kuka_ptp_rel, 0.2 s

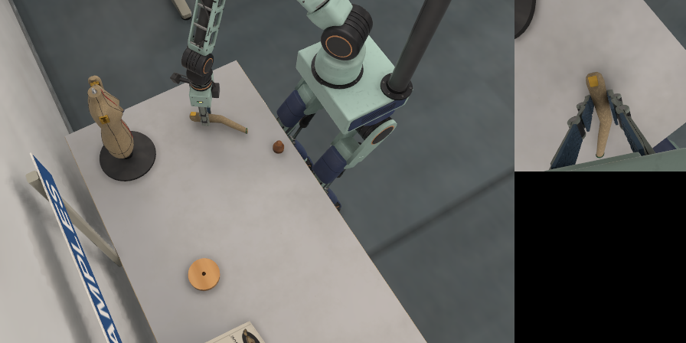R joints 56 49 37 123 -64 30 -117, 390 -159 46, 0 0 -100, -54 -84 0, 29. Torso joints 349. Base. Camera 644 615 1344, -21 -36 -91, -88 48 1

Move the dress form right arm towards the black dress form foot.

PTP_REL {A1 -1.20, A2 -0.65, A3 -1.54, A4 -0.02, A5 1.56, A6 -1.11, A7 6.69}
GRIP(19.9)
